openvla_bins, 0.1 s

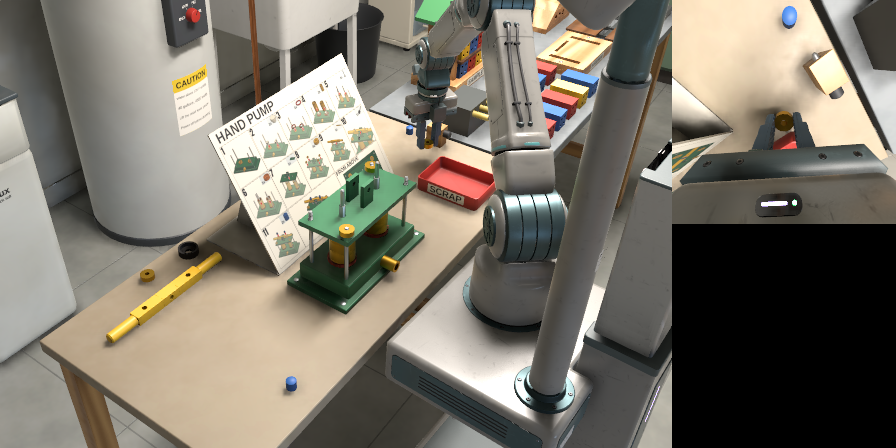R 214 -192 1736, 0 79 62, 93 -23 29, 25. Base. Camera 965, 0 -79 -61

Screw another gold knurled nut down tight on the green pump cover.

126 121 113 128 118 120 44 128 128 128
